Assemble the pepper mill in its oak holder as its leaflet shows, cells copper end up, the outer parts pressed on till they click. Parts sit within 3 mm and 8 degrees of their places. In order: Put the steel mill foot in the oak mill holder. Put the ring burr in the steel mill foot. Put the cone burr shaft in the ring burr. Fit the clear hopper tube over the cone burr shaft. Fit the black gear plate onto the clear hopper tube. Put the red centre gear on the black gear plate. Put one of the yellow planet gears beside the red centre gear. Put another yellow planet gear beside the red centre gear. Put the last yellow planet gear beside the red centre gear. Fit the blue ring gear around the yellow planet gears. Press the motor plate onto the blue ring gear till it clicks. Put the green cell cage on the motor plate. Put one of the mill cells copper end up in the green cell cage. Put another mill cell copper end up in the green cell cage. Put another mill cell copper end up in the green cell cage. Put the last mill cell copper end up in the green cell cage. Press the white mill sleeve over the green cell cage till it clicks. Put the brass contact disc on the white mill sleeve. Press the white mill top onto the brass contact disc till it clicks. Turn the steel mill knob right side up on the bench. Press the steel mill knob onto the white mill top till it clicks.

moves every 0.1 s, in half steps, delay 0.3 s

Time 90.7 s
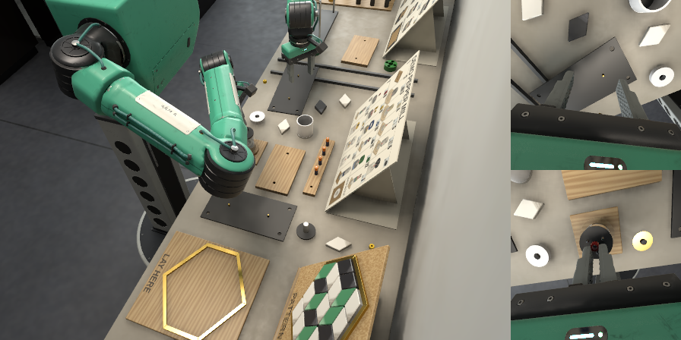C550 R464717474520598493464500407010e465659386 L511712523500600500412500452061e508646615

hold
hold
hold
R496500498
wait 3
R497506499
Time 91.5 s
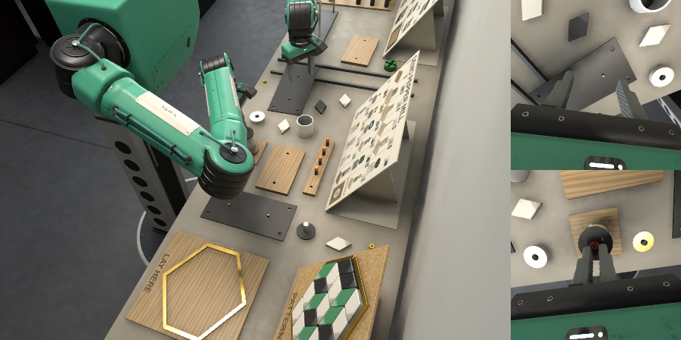C550 R464718473520598493464500407010e464660386 L511712523500600500412500452061e508646615

R497512499
R497510499
R497502499500500500500
hold
hold
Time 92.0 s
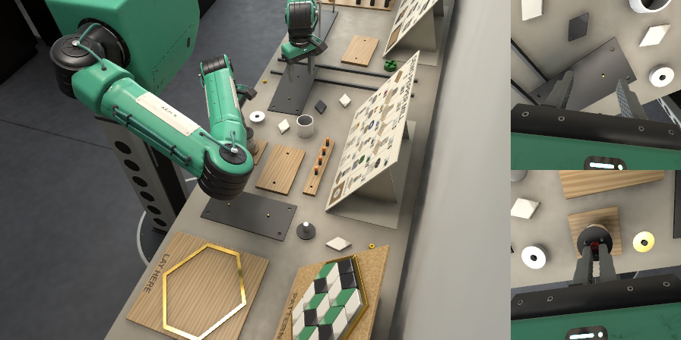C550 R464720473520598492464500407010e464661386 L511712523500600500412500452061e508646615

R497500499500500500515
R497500499500500500506
hold
hold
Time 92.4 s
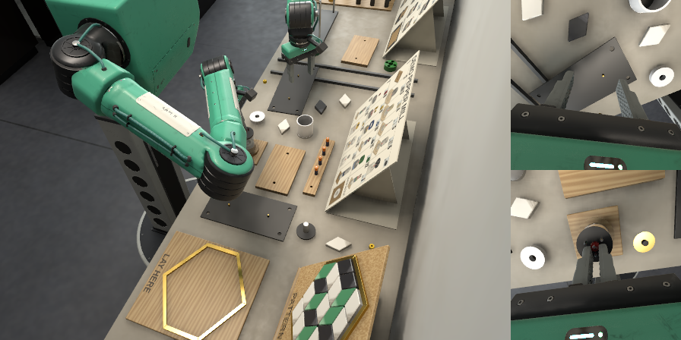C550 R464720473519598492464500407010e464661386 L511712523500600500412500452061e508646615

hold
hold
R500476493
R504456483
R515454456501502502500
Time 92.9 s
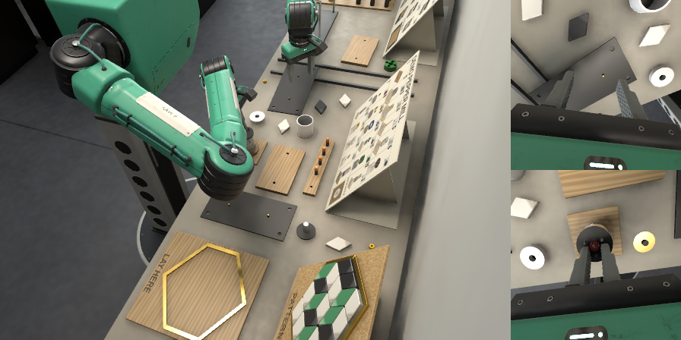C550 R464721473519598492464500407016e464661386 L511712523500600500412500452061e508646615

R527466429502504503516
R534486411502504503500
R536502402502504503500
R538514399502504503500
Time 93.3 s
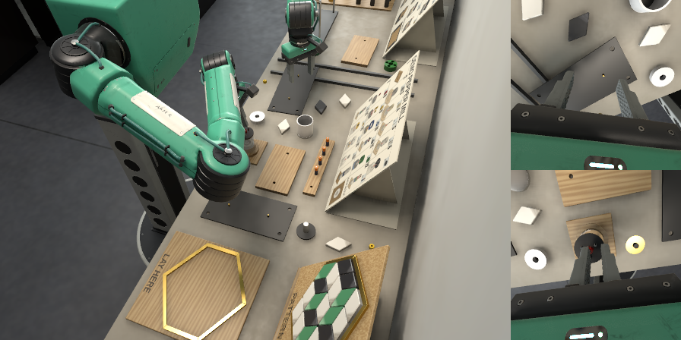C550 R466713468518598493463500407016e463656381 L511712524500600500412500452061e508646615

R543516398502504503500
R543514398500504504500
R543512398500504504500
R544512397502504503500
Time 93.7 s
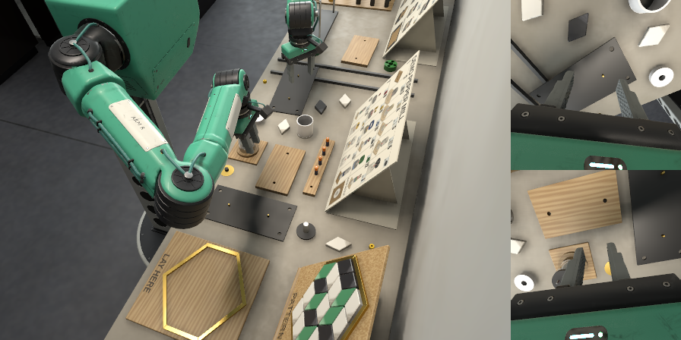C550 R474714447516599494461501408032e448649363 L511712523500600500412500452061e508646615

R544512397502504503500
R545512399502504503500
R547512402500504504500
R554514405500504504500
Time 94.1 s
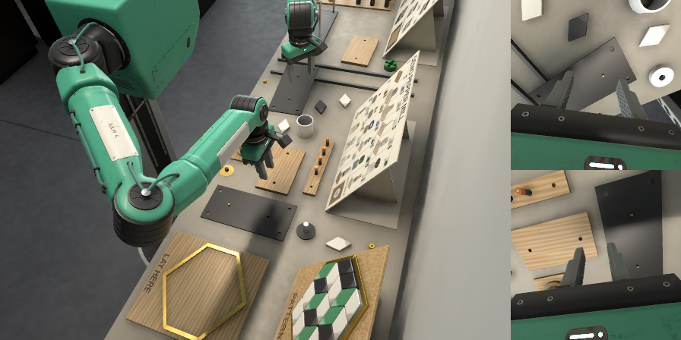C550 R484717426512599495458501409032e432645352 L511712523500600500412500452061e508646616

R560514406503506505500
R563514411503506505500
R568514416502504503500
R577514426502504503500
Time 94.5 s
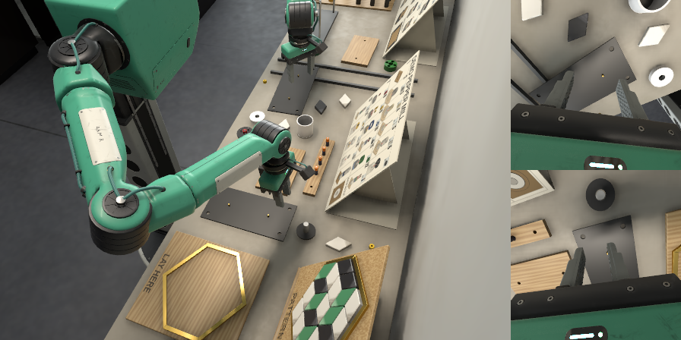C550 R495720406508600496456500410032e424643347 L511712523500600500412500452061e508646616

R584514434500504504500e548504524
R594514454499504503500e571506538
R600512471499504503500
R604512489501504502500
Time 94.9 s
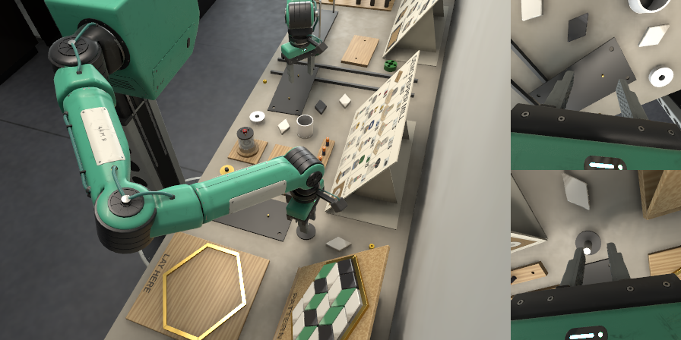C550 R510724388504600499452501412032e426643348 L511712523500600500412500452061e508646615

R604512501501504502500
R596518506501504502500
R583524505499502503500
R554534504
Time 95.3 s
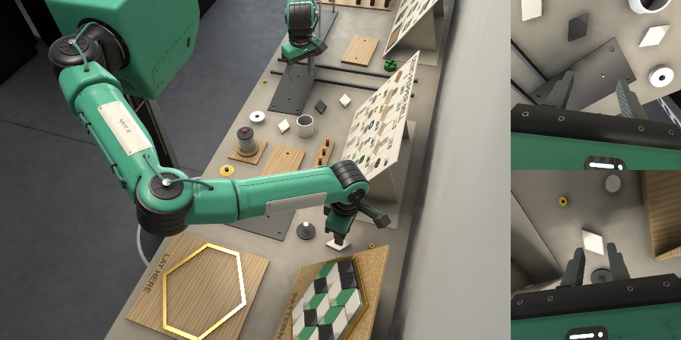C550 R528726382502600499450500413032e441645357 L511712523500600500412500452061e508646615

R529536505500500500500
R509524504
hold
hold
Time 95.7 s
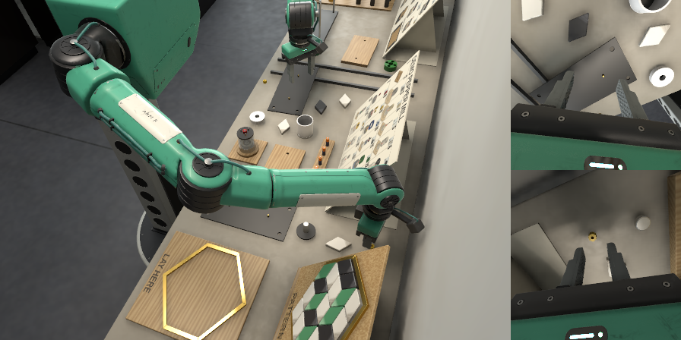C550 R546733383499600500449500414032e456650372 L511712523500600500412500452061e508646615

hold
hold
hold
R496514500
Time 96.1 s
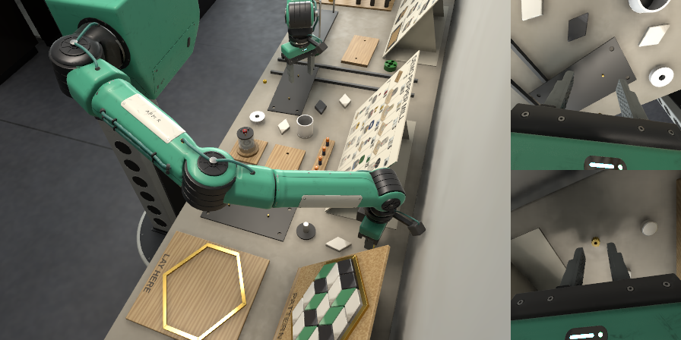C550 R547735383500600500449500414032e458652374 L511712523500600500412500452061e508646616

R493530500
R493534500
R497524499
R498512501
hold
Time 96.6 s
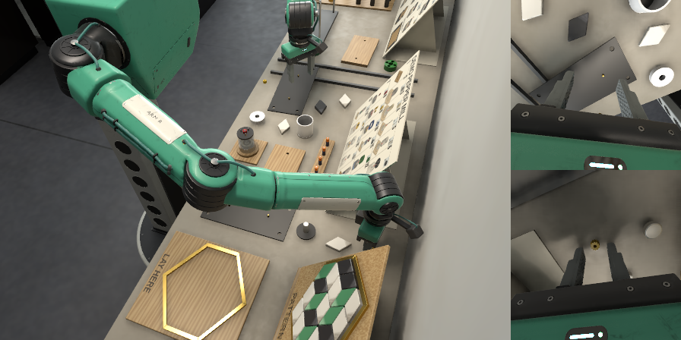C550 R547739383499600500449500414032e458654375 L511712523500600500412500452061e508646616

hold
R497496499499500498468
hold
R497498499
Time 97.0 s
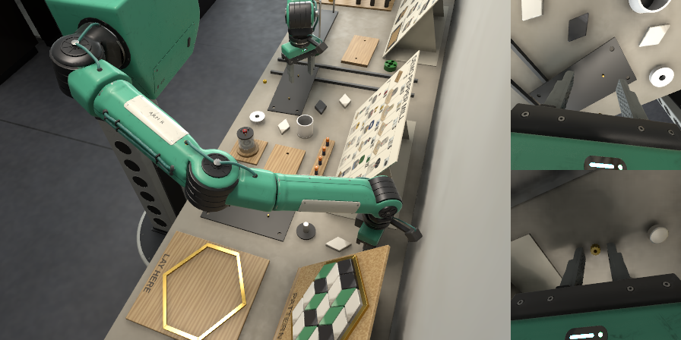C550 R547742383499600500449500414032e459656376 L511712523500600500412500452061e508646616

hold
hold
hold
hold
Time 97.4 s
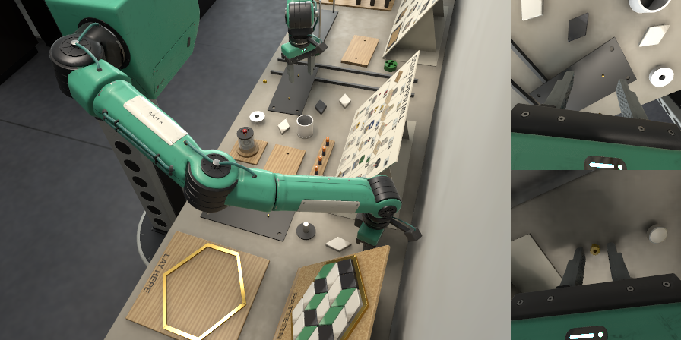C550 R547742383500600500449500414032e458656376 L511712523500600500412500452061e508646616

hold
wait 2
R496474500
R490448499
R468428498
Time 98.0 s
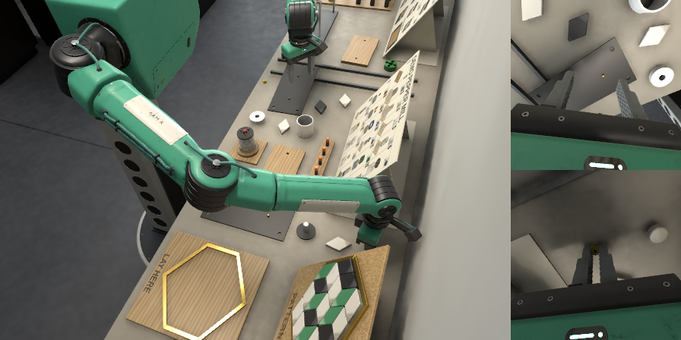C550 R547742383500600500449500414011e458656376 L511712523500600500412500452061e508646616

R442428501
R414446502
R393468503
R384484506
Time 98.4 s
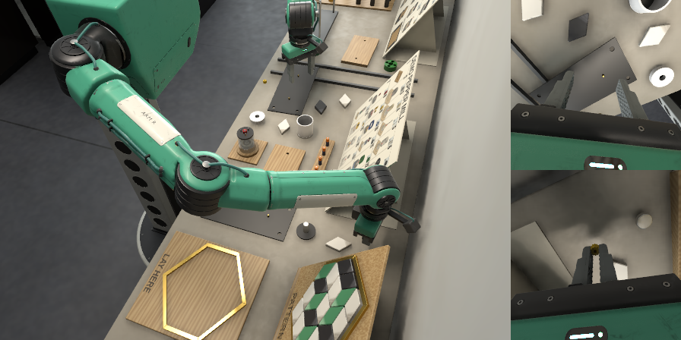C550 R543731383501600499449500414011e455651371 L511712523500600500412500452061e508646616

R384488514
R391488533
R398488552
R409486569e468490482
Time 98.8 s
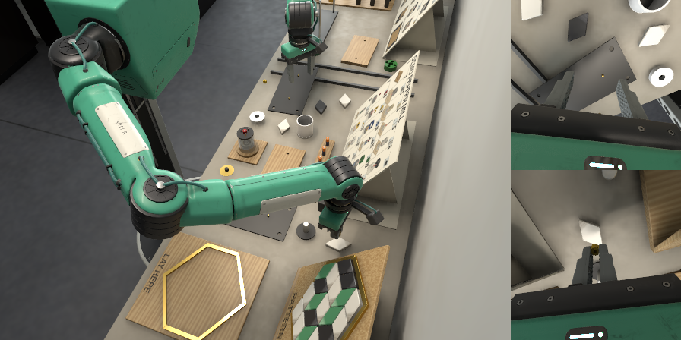C550 R522725384501600499449500414011e439645356 L511712523500600500412500452061e508646616

R418484580
R426484589
R428488597
R434490598
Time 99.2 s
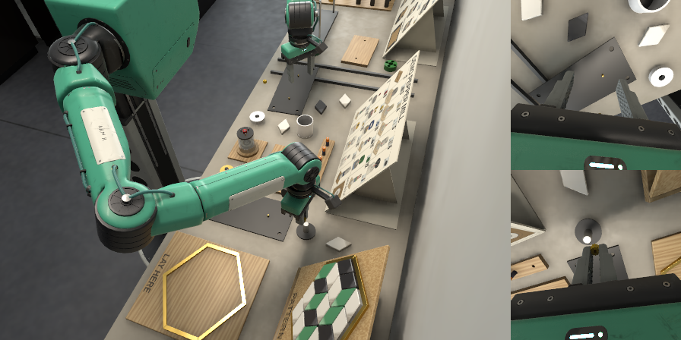C550 R504723394501600499449500414011e426643348 L511712523500600500412500452061e508646616

R440490601501500502500
R446488602
R451484603e550510528
R451482603e561506537
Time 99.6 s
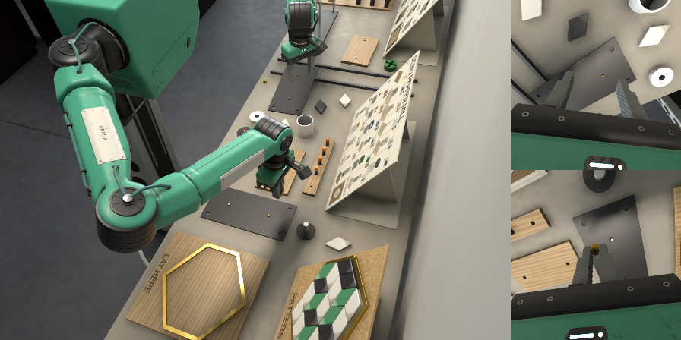C550 R488720415500600499449500414010e426643348 L511712523500600500412500452061e508646615

R451484603
R451486606
R450488609
R452490608
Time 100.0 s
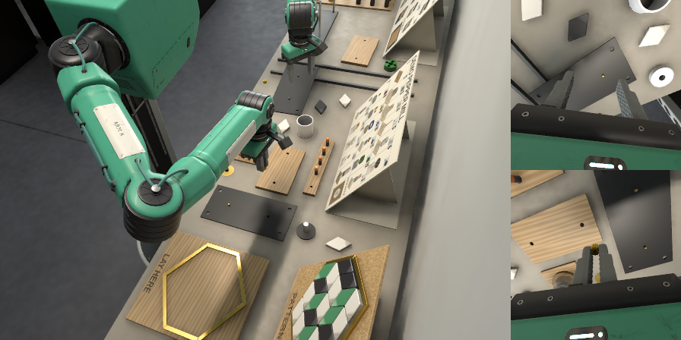C550 R478717437500600499448500414010e436645354 L511712523500600500412500452061e508646615

R453494602
R457496590
R461500578
R471508556
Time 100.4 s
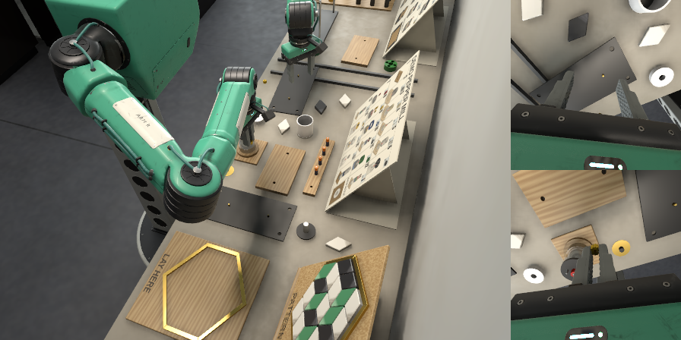C550 R469715459500600500448500414010e451650366 L511712523500600500412500452061e508646615

R481514530
R490510511
R497504502
R497500499
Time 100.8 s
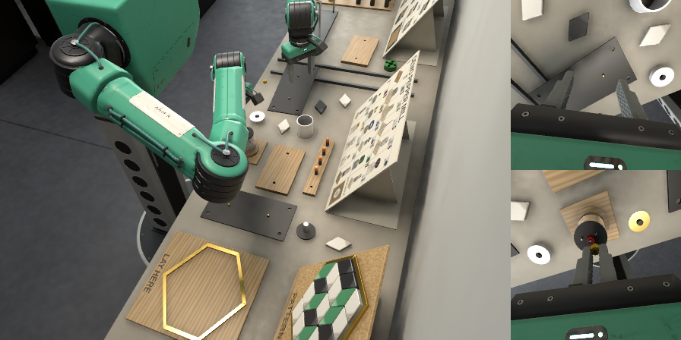C550 R462716474500600499449500414010e462656381 L511712524500600500412500452061e508646615

hold
R497500499
R497506499
R497514499
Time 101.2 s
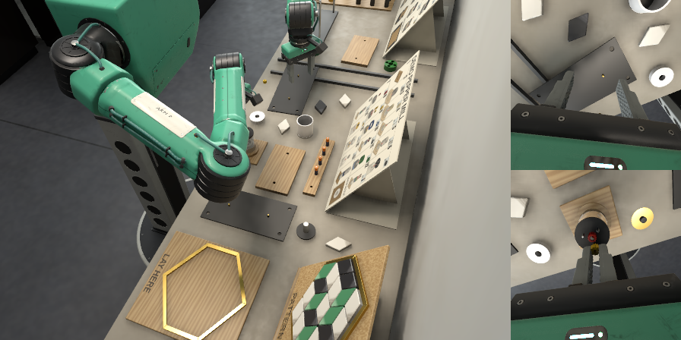C550 R462717475500600500449500414010e463657382 L511712523500600500412500452061e508646615

hold
R497504499
hold
hold
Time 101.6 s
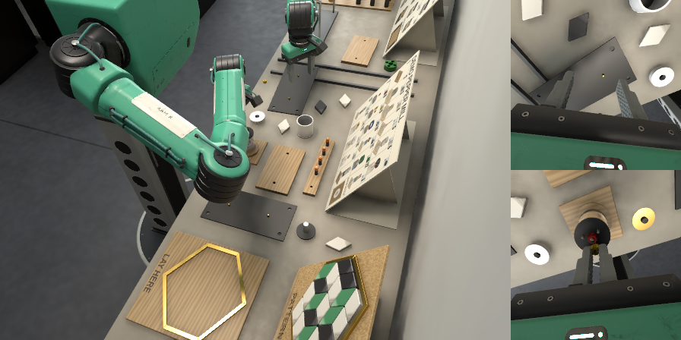C550 R462719475500600500449500414010e463658382 L511712523500600500412500452061e508646615

R497506499
R497512499
hold
hold
hold
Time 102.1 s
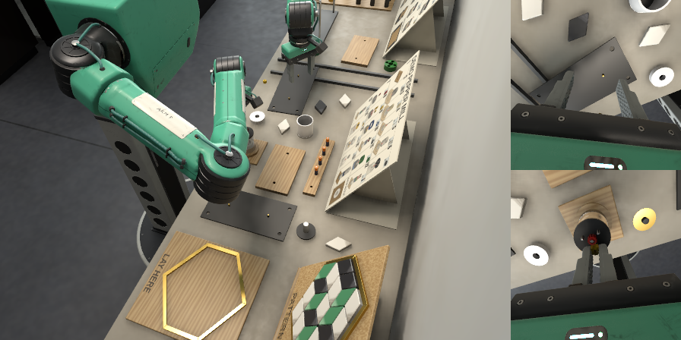C550 R462720475500600500449500414010e462659383 L511712523500600500412500452061e508646615

R497500499500500500514
R497500499500500500506
hold
hold
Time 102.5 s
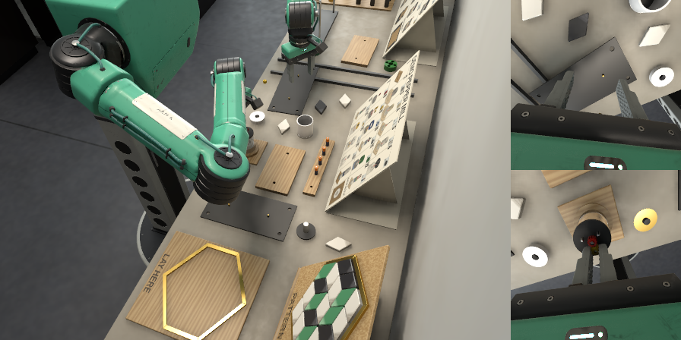C550 R462721475500600500449500414012e462659383 L511712523500600500412500452061e508646615

hold
hold
R496478498 L520500506499486498500
R499460491 L543504516501470497471
R511460465500494500500 L555506520500462496500
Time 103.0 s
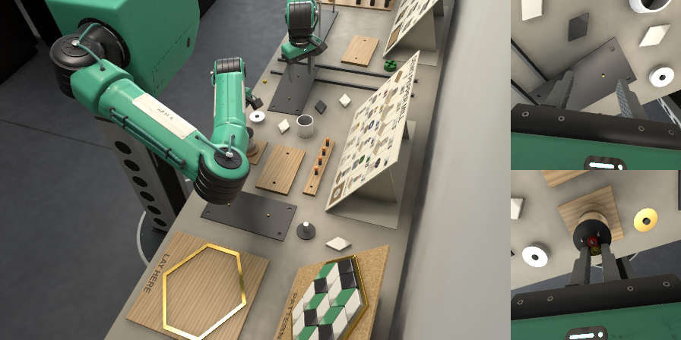C550 R462721475500600500449500414016e462659383 L511712523500600500412500452061e508646615

R523474439500486500540 L556508517501462494500
R530482420500482500540 L558506518501460494500
R531486417500482500534 L558506518501460494500
R527488426500484500500 L560506521500460496500
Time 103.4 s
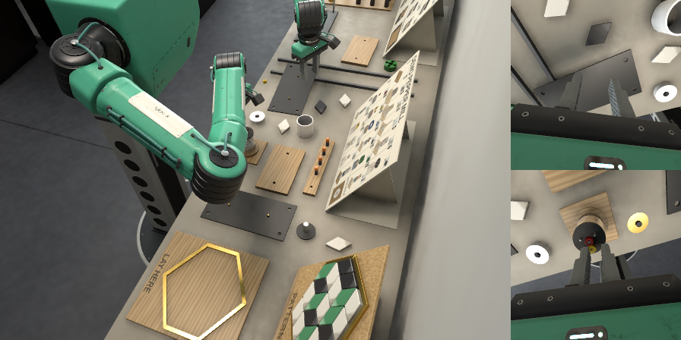C550 R463715470500600500451500413017e462655380 L520714527502600500424501435032e506646617

R522492444500488500500 L558508521500460496500e502496499
R512494469 L559508522501460494500
R504498488499498498500 L561506523500460493500
L560506524500460493500
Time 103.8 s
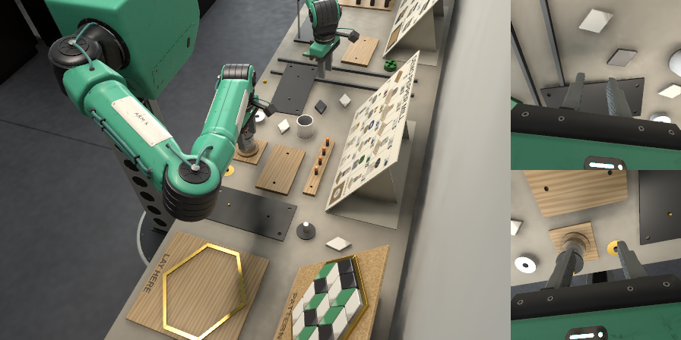C550 R470712455500600500462500407060e451648366 L533715531505600501446504416032e505646618

L560506524501460494500
R496498500 L561506523501460494500
L560506521501460494500
L559506520501460494500
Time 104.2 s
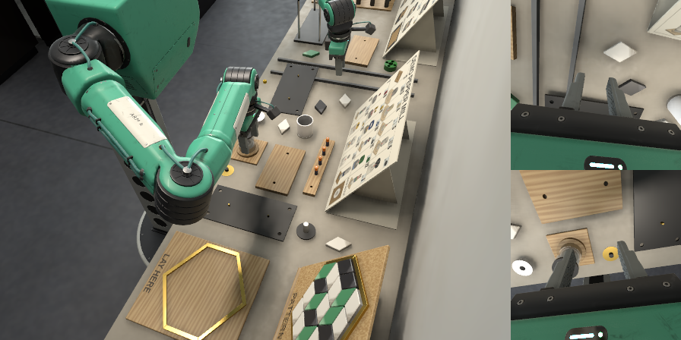C550 R471712452500600500464500407060e448646363 L546717536508600504473506404032e506646618

L558506521500462496500
L559506522499462494500
L560508524500460493500e513502483
L560506524501460494500
